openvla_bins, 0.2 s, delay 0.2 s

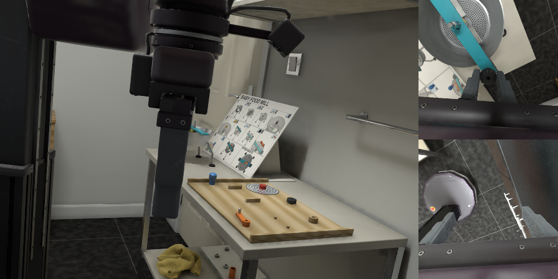R -36 39 370, -13 97 18, 3 19 -98, 110. L -90 -100 1529, -13 98 18, -97 -16 19, 26. Base. Camera 360, 13 -97 -18

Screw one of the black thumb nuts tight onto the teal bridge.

128 128 128 128 128 128 255 127 131 129 128 128 128 50 128 128 128
